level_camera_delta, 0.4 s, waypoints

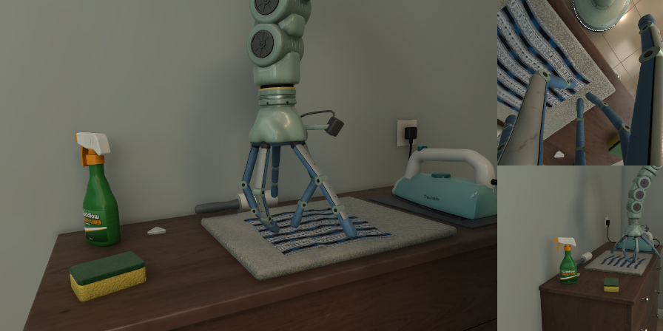R 48 180 574, 0 100 0, -95 0 -31, 27, tips 0 -23 189, 135 -44 168, 11 15 189, -11 15 189, -135 -44 168. Camera 241, -1 13 99, 100 4 0

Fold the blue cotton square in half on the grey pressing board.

R501533499500500500508t500499502i503499498m503505503r497505503l497499498
